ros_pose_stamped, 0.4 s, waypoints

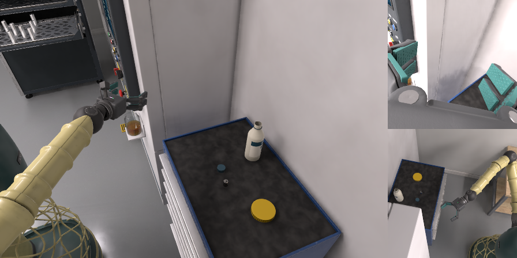R 689 -95 1316, 67 72 -20, 71 -69 -10, 112. Camera 620 -946 1888, 25 69 -68, 93 -36 -2
pose: {position: {x: 0.6893, y: -0.0949, z: 1.3160}, orientation: {x: -0.727, y: -0.271, z: -0.564, w: 0.283}}
gripper: {position: 0.1119}

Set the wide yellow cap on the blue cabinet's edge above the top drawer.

pose: {position: {x: 0.7708, y: -0.2039, z: 1.2505}, orientation: {x: -0.805, y: -0.147, z: -0.546, w: 0.181}}
